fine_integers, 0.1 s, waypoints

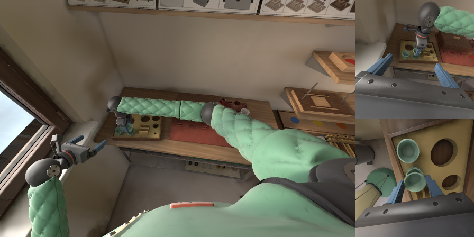R 711 182 107, 0 0 -100, 97 -24 0, 55. L 532 297 286, 78 -37 -50, -43 -90 0, 110. Base. Head -13 52. Camera 134 -13 867, 59 -14 -79, -22 -97 0
71146,18210,10704,24721,19310,26,5503,53176,29654,28609,24837,-5657,14259,11000,0,0,0,-2259,9086

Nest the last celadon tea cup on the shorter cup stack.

71237,18201,10533,24718,19344,10,5132,53179,29668,28602,24861,-5644,14267,11000,1,11,9,-2237,9082
